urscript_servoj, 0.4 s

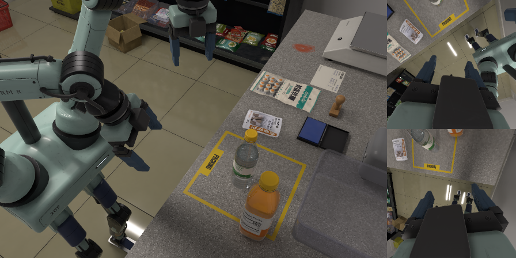R joints -41 12 -1 92 -16 64 24, 366 34 265, 26 27 -92, 32 -93 -18, 94. L joints -10 7 3 62 -22 110 -38, 345 257 353, -1 -1 -100, -68 -74 1, 72. Torso joints 340. Camera 668 -279 793, -34 57 -75, 86 51 0
servoj([-0.7110, 0.2026, -0.0189, 1.6133, -0.2763, 1.1151, 0.4214]) # right
rq_move(0) # right
servoj([-0.1753, 0.1303, 0.0507, 1.0878, -0.3793, 1.9143, -0.6613]) # left
rq_move(60) # left
set_torso([0.340])

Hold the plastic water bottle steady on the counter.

servoj([-0.5954, 0.3728, -0.0010, 1.8876, -0.3344, 0.2724, 0.1716]) # right
servoj([-0.0763, 0.2093, 0.0476, 0.9782, -0.3867, 1.8999, -1.2358]) # left
